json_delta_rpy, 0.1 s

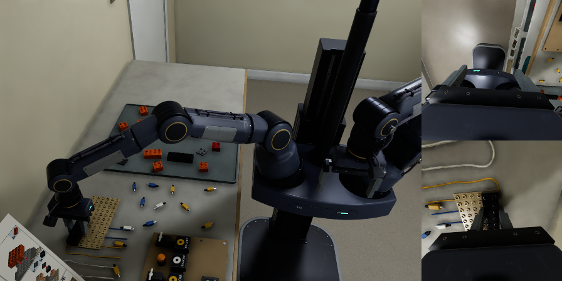R 362 -741 25, 1 -1 -100, 0 -100 1, 31. L 307 -19 264, 0 0 -100, 0 -100 0, 110. Base. Camera 945 -304 906, -77 -7 -64, -12 99 4

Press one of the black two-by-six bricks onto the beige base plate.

{"right": {"position": {"x": -0.1, "y": 0.2, "z": -2.2}, "grip": 0.00}}
